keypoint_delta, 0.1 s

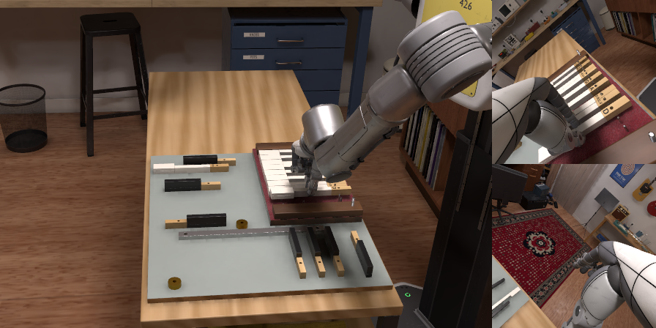R -98 307 1445, 0 100 0, -93 0 -37, 104, tips 9 -10 133, 25 112 135, 7 113 135, -11 113 131. L 163 749 1181, -2 100 1, 14 1 -99, 1, tips 16 -38 135, 17 -61 136, 7 -49 68, -11 -47 60. Camera 810, 2 51 86, 100 -3 0

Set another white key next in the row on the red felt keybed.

R500500500500500500500500500 L501507501497500504498500495t501487495i502513495m500501500r500501500
